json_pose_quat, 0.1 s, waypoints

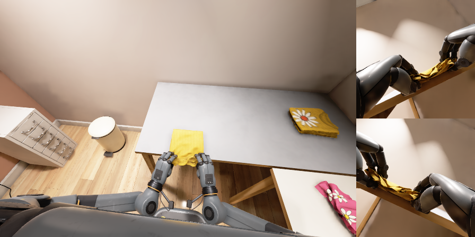R 392 -59 793, 81 27 -52, 55 -3 84, 4, tips 18 40 121, 25 62 124, 6 60 124, -13 56 121. L 382 56 795, 78 -33 -53, -55 2 -83, 4, tips 17 -36 122, 24 -56 125, 6 -58 125, -13 -51 121. Base. Camera 125 8 1431, 62 7 -78, 11 -99 0
{"right": {"position": [0.392, -0.059, 0.793], "rotation": [0.246, 0.580, 0.652, 0.422], "gripper": 0.004, "thumb": [0.018, 0.040, 0.121], "index": [0.025, 0.062, 0.124], "middle": [0.006, 0.060, 0.124], "ring": [-0.013, 0.056, 0.121]}, "left": {"position": [0.382, 0.056, 0.795], "rotation": [0.226, -0.553, 0.676, -0.431], "gripper": 0.004, "thumb": [0.017, -0.036, 0.122], "index": [0.024, -0.056, 0.125], "middle": [0.006, -0.058, 0.125], "ring": [-0.013, -0.051, 0.121]}, "base": [0.000, 0.000, 0.000]}

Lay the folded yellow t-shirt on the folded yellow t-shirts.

{"right": {"position": [0.392, -0.060, 0.798], "rotation": [0.251, 0.576, 0.652, 0.424], "gripper": 0.000, "thumb": [0.019, 0.048, 0.119], "index": [0.024, 0.052, 0.121], "middle": [0.006, 0.056, 0.123], "ring": [-0.014, 0.056, 0.121]}, "left": {"position": [0.382, 0.056, 0.800], "rotation": [0.227, -0.553, 0.676, -0.432], "gripper": 0.000, "thumb": [0.018, -0.049, 0.118], "index": [0.023, -0.047, 0.121], "middle": [0.006, -0.052, 0.122], "ring": [-0.013, -0.050, 0.121]}, "base": [0.000, 0.000, -0.001]}
